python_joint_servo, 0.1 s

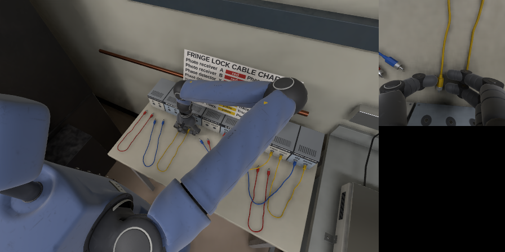R joints 99 22 -115 115 -66 -2 88, 630 -16 7, 0 1 -100, -6 100 1, 16, tips 0 -20 159, 15 19 160, -15 18 159. Torso joints 745. Base. Camera 135 -369 1001, 45 31 -84, 47 -88 -7
arm.servo_j([1.725, 0.375, -2.012, 2.002, -1.152, -0.030, 1.530])
arm.gripper.move(0.016)
arm.move_thumb(0.000, -0.020, 0.159)
arm.move_index(0.015, 0.019, 0.160)
arm.move_middle(-0.015, 0.018, 0.159)
torso.move(0.745)
base.move(0.000, 0.000, 0.000)

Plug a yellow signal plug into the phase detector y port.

arm.servo_j([1.719, 0.370, -2.016, 1.994, -1.152, -0.032, 1.527])
arm.gripper.move(0.010)
arm.move_thumb(0.000, -0.015, 0.159)
arm.move_index(0.015, 0.014, 0.160)
arm.move_middle(-0.015, 0.014, 0.160)
